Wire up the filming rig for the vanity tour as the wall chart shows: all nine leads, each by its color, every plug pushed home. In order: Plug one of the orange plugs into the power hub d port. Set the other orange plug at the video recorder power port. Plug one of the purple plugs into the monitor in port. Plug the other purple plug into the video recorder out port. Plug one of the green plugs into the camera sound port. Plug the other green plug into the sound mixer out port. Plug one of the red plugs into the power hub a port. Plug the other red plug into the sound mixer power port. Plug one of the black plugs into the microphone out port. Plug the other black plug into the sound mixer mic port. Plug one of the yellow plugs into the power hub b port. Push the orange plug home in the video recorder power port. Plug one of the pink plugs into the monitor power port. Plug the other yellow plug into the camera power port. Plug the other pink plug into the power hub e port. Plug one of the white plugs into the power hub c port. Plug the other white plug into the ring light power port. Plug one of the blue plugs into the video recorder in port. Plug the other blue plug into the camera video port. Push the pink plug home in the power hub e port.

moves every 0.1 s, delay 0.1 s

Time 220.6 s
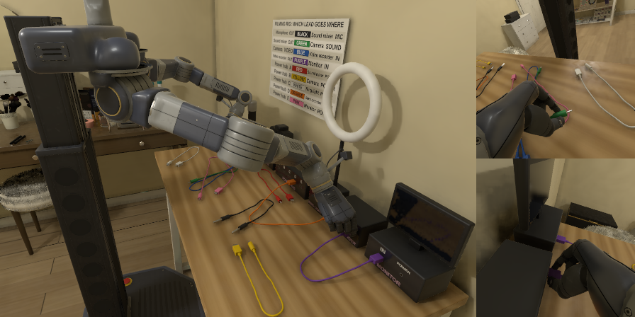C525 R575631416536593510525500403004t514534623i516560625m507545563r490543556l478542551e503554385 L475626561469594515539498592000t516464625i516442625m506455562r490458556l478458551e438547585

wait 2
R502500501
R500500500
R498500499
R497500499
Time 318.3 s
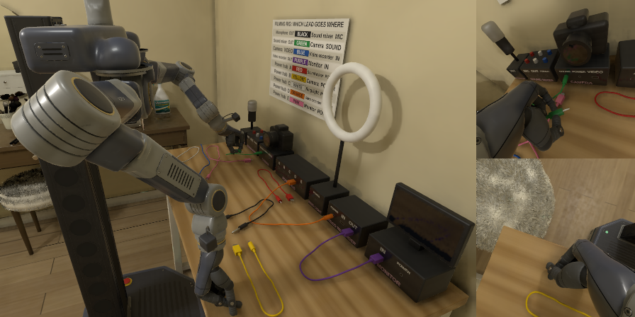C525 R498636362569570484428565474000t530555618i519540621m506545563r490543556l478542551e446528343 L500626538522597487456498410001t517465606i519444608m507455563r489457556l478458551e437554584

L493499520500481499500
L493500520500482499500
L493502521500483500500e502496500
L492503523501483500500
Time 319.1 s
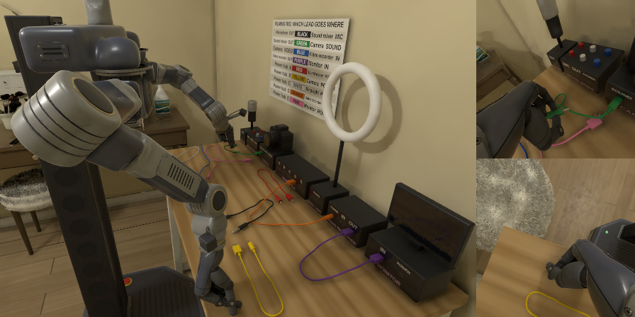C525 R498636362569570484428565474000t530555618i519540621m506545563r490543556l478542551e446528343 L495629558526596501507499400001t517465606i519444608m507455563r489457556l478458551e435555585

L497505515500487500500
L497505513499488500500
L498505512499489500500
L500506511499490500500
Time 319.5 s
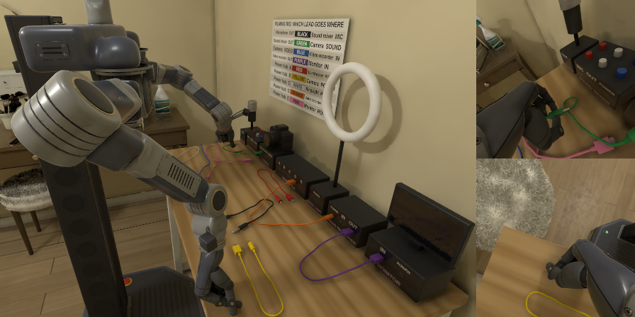C525 R498636362569570484428565474000t530555618i519539621m506545563r490543556l478542551e446528343 L494631564525597504526498403001t517465606i519444608m507455563r489457556l478458551e435557584

L502506510498491500500
L502506509498492500500
L503507508498493500500
L503507507498493500500
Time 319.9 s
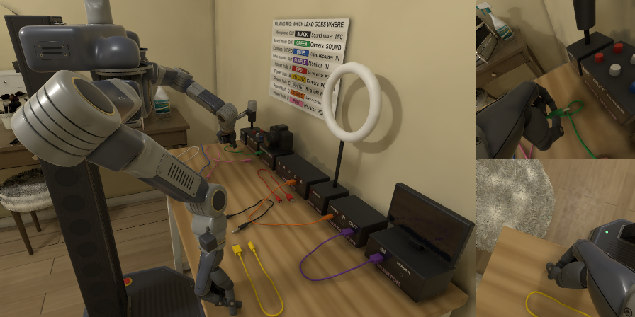C525 R498636362569570484428565474000t530555618i519539621m506545563r490543556l478542551e446528343 L496634568525597505538495408001t517465606i519444608m507455563r489457556l478458551e435559583

L502505505499495500500
hold
L499499501
hold
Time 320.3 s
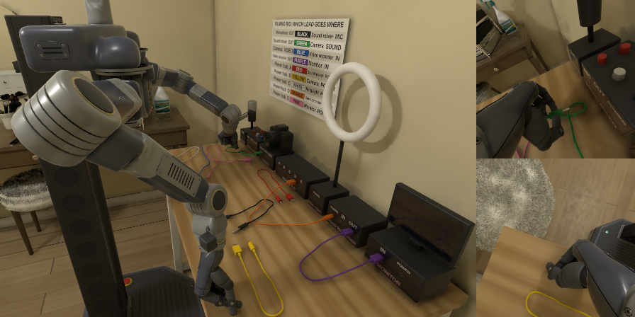C525 R498636362569570484428565474000t530555618i519539621m506545563r490543556l478542551e446528343 L497635570524597505542494410001t517465606i519444608m507455563r489457556l478458551e436560583

hold
L499500500
L503500502500499499500
L509500504500498499500
L515500507500498499500
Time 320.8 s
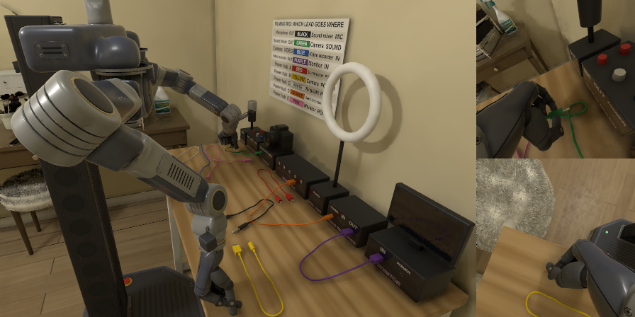C525 R498636362569570484428565474000t530555618i519539621m506545563r490543556l478542551e446528343 L498635570525597505543494410001t517465606i519444608m507455563r489457556l478458551e437560582

L518500509
L518500508
L516500507
L513500506
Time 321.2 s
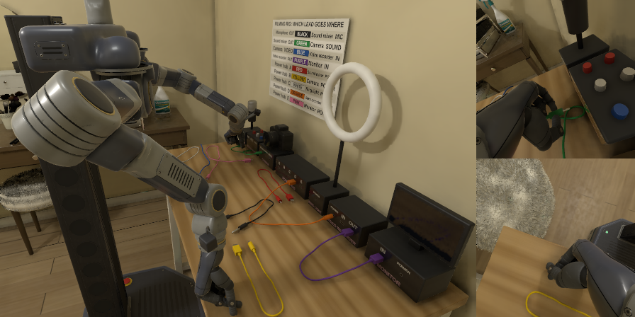C525 R498636362569570484428565474000t530555618i519539621m506545563r490543556l478542551e446528343 L506636574525597506544494411001t517465606i519444608m507455563r489457556l478458551e441559580

L508499504
L504499503
hold
L500499501
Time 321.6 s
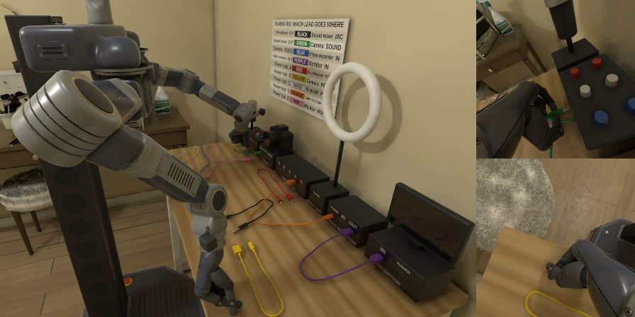C525 R498636362569570484428565474000t530555618i519539621m506545563r490543556l478542551e446528343 L509636575525597506544494411001t517465606i519444608m507455563r489457556l478458551e443559579

hold
hold
L499500500
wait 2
L500500500
L501500500
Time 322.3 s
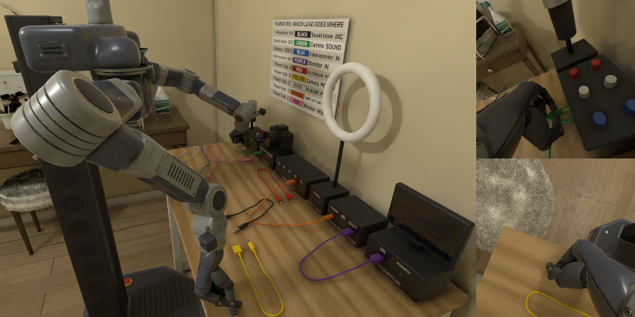C525 R498636362569570484428565474000t530555618i519539621m506545563r490543556l478542551e446528343 L510636575525597506544494411001t517465606i519444608m507455563r489457556l478458551e443559579

L502499501
L502499502
L502499502
hold
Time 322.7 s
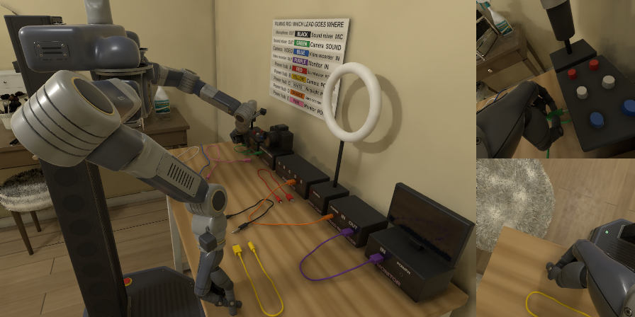C525 R498636362569570484428565474000t530555618i519539621m506545563r490543556l478542551e446528343 L510636576525597506544494411001t516465606i519444608m507455563r489457556l478458551e444559579

L502499501
hold
hold
L499500501
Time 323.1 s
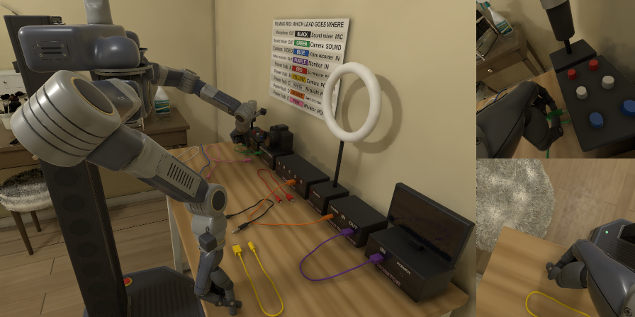C525 R498636362569570484428565474000t530555618i519539621m506545563r490543556l478542551e446528343 L510636576525597506545494411001t516465606i519444608m507455563r489457556l478458551e444559579

L497500500501500499500t503490495i502511493m500500499
L497500499501501497500
L497500500501501496500
hold
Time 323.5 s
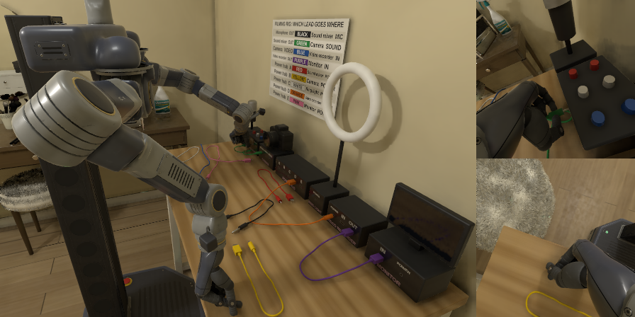C525 R498636362569570484428564474000t530555618i519539621m506545563r490543556l478542551e446528343 L510636575529596507543493410001t518465606i519444608m507455562r489457556l478458551e442559580

L499499500501500499500
hold
hold
L500500501
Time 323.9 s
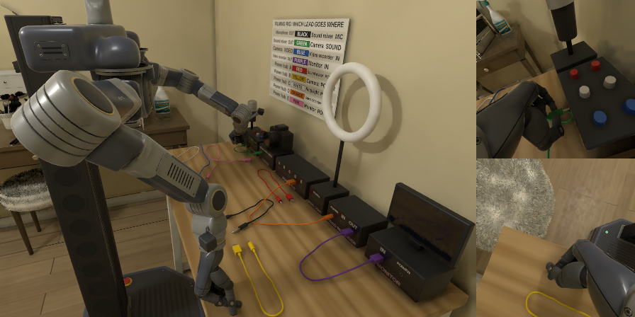C525 R498636362569570484428565474000t530555618i519539621m506545563r490543556l478542551e446528343 L510636575530595508543494410001t518465606i519444608m507455562r489457556l478458551e442559580

L501499501
L501499501
L502499502
hold
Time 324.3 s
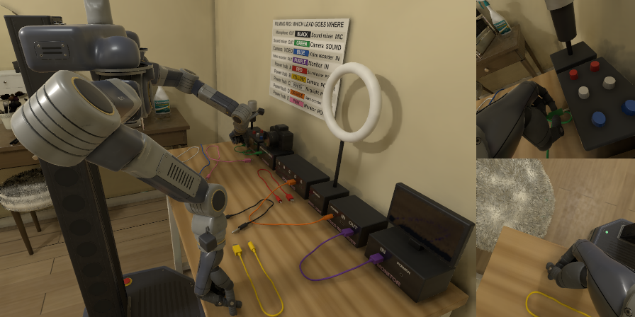C525 R498636362569570484428565474000t530555618i519539621m506545563r490543556l478542551e446528343 L510636576529595508543494410001t517465606i519444608m507455562r489457556l478458551e443559580

L502499501
hold
hold
L500499500
L498499499
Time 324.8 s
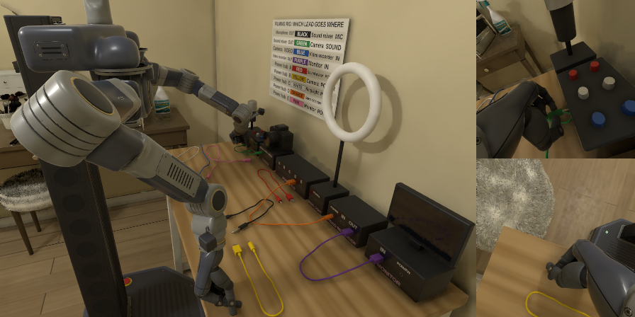C525 R498636362569570484428565474000t530555618i519539621m506545563r490543556l478542551e446528343 L510636576529595508543494410001t517465606i519444608m507455562r489457556l478458551e443559579

hold
L498499500
hold
hold
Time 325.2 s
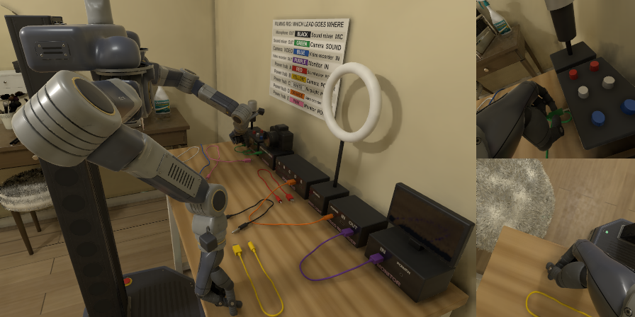C525 R498636362569570484428565474000t530555618i519539621m506545563r490543556l478542551e446528343 L510635575530595508543494410001t518465606i519444608m507455562r489457556l478458551e443559580

hold
L500500501
L501500501
L502500501
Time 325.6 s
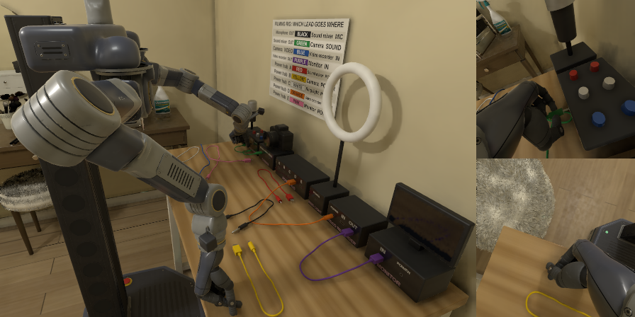C525 R498636362569570484428565474000t530555618i519539621m506545563r490543556l478542551e446528343 L511635576530595508543494410001t518465606i519444608m507455562r489457556l478458551e443559580

L503500502
L503500502
hold
L502499501
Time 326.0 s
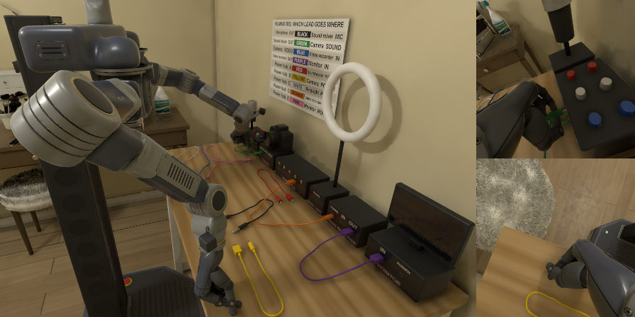C525 R498636362569570484428565474000t530555618i519539621m506545563r490543556l478542551e446528343 L511635576529595508543494410001t517465606i519444607m507455562r489457556l478458551e443559579

hold
hold
L500500501
hold
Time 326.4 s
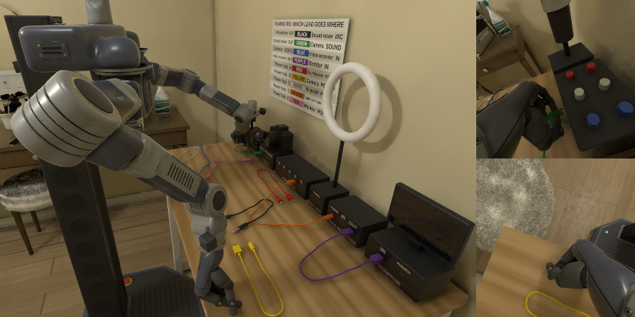C525 R498636362569570484428565474000t530555618i519539621m506545563r490543556l478542551e446528343 L512635576530595508543494410001t517465606i519444607m507455562r489457556l478458551e444559579

L501500501
L502500502
L503500502
L505500503
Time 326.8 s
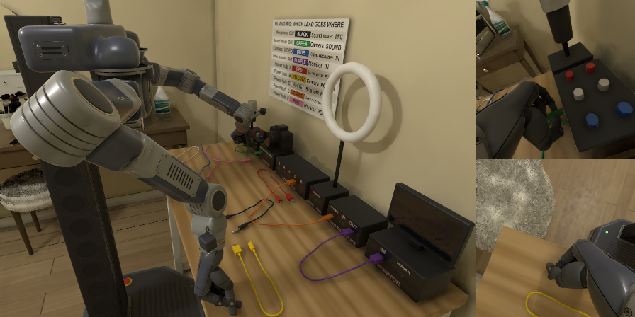C525 R498636362569570484428565474000t530555618i519539621m506545563r490543556l478542551e446528343 L512635576529595508543494410001t517465606i519444607m507455562r489457556l478458551e444559579

L506500503
L506500504
L507500504
L507499504
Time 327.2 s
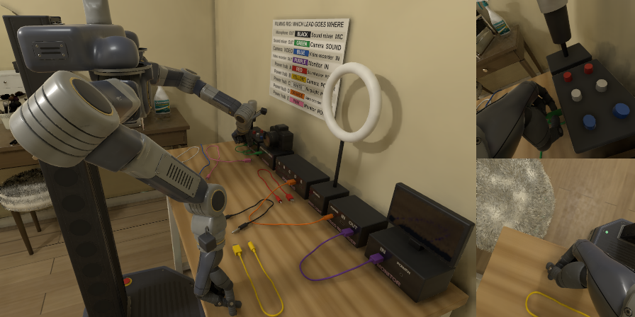C525 R498636362569570484428565474000t530555618i519539621m506545563r490543556l478542551e446528343 L513635577529595508544494410001t516465605i519444607m507455562r489457556l478458551e445559578

L507499504t505490496
L507500504
hold
L506499503
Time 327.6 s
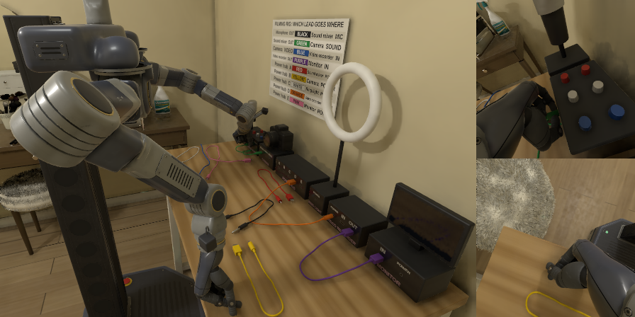C525 R498636362569570484428565474000t530555618i519539621m506545563r490543556l478542551e446528343 L514635577529595508543494410001t516465606i519444607m507455562r489457556l478458551e445559578

L506500504
hold
hold
L503500503
L500500501
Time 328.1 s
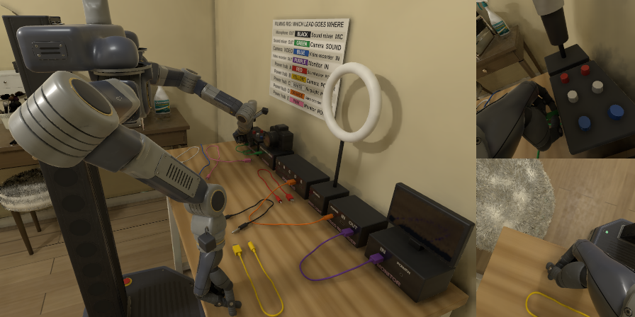C525 R498636362569570484428565474000t530555618i519539621m506545563r490543556l478542551e446528343 L514635577530595508543494410001t516465606i519444607m507455562r489457556l478458551e445559578

L498500500
L497500500
L497500500
L496500499
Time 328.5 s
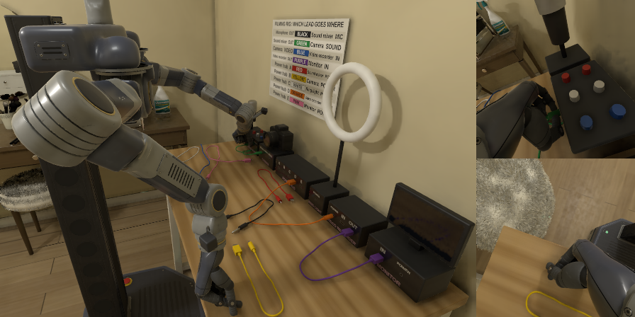C525 R498636362569570484428564474000t530555618i519539621m506545563r490543556l478542551e446528343 L514635577530595508543494410001t517466606i519444607m507455562r489457556l478458551e445559579

hold
hold
L497500500
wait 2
L498500501t501494498i501505497
L499500501t499500500i500501500
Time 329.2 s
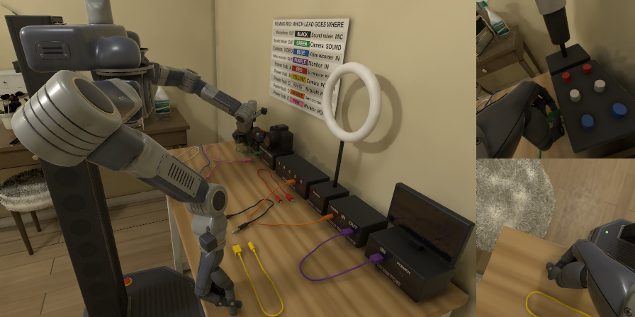C525 R498636362569570484428565474000t530555618i519539621m506545563r490543556l478542551e446528343 L514635577530595508543494410001t518466606i519444607m507455562r489457556l478458551e445558579

Lt500502500i500499500
L499500501t501503500i500497500
Lt501504501i500496499
Lt500507501i499490500m500501503r500501502l500501501
